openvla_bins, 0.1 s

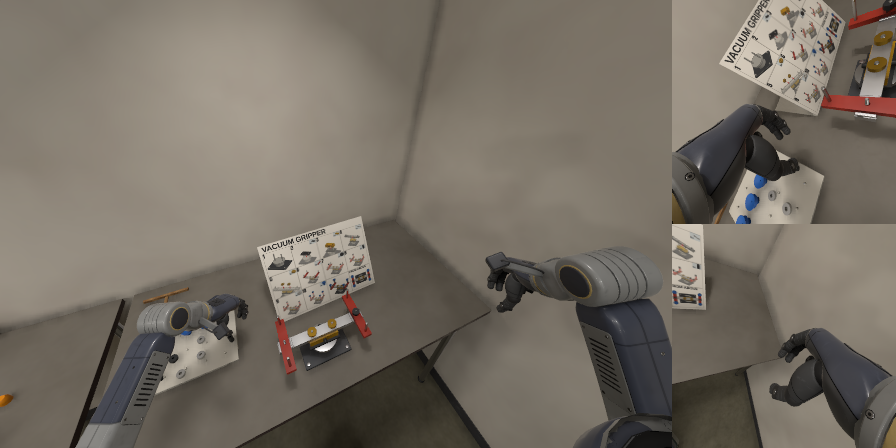R 365 161 503, 0 79 61, 33 -58 75, 44, tips 15 18 124, 24 76 125, 6 76 125, -10 40 66, -22 39 59. L -298 295 666, 0 79 61, -31 58 -75, 39, tips 15 -20 125, 24 -74 125, 7 -73 125, -10 -40 66, -21 -39 59. Base. Camera 805, 0 -79 -61

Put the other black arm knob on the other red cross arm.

128 128 128 128 128 128 117 128 128 128 128 128 128 128 128 128 128 128 128 128 128 128 111 133 128 129 121 122 103 128 128 128 128 128 128 128 128 128 128 128 128 128 128 128 128 128 128
